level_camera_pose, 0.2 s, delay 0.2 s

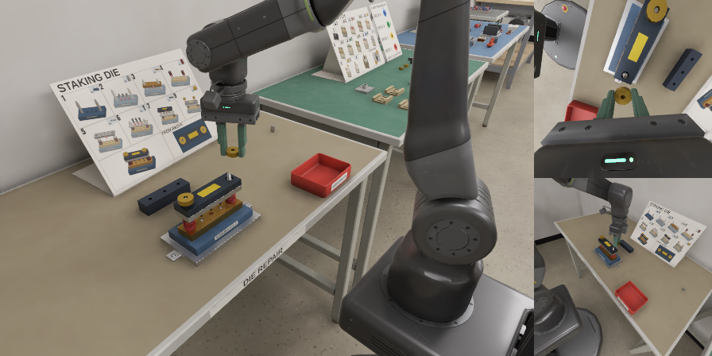R -73 375 690, 0 100 0, -98 0 19, 29. Base. Camera 544, 0 54 84, 100 0 0
R482594422500600500402500519029 B500500500

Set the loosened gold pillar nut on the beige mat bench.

R485601428500600499412500548000
